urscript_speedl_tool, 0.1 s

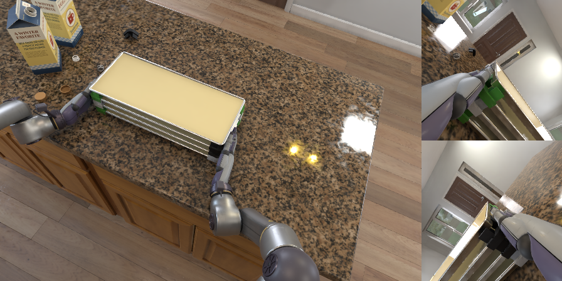R 41 770 467, -67 3 74, 74 10 67, 33, tips 62 114 82, 33 159 105, 5 168 113, -22 159 107. L -265 769 598, 100 3 -2, -2 -11 -99, 34, tips 64 -113 82, 33 -158 106, 5 -169 112, -22 -160 106. Camera 1743, 7 85 53, 100 -8 0

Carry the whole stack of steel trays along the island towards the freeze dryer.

speedl(in_tool([0.017, 0.001, 0.005, -0.08, 0.14, 0.00]), a=5) # right
rq_move(213) # right
set_thumb([0.000, 0.000, 0.000]) # right
set_index([0.000, 0.000, 0.000]) # right
set_middle([0.000, 0.000, 0.000]) # right
set_ring([0.000, 0.000, 0.000]) # right
speedl(in_tool([0.009, -0.009, -0.006, 0.05, 0.07, -0.06]), a=5) # left
rq_move(211) # left
set_thumb([0.000, 0.000, 0.000]) # left
set_index([0.000, 0.000, 0.000]) # left
set_middle([0.000, -0.016, -0.007]) # left
set_ring([0.000, 0.000, 0.000]) # left
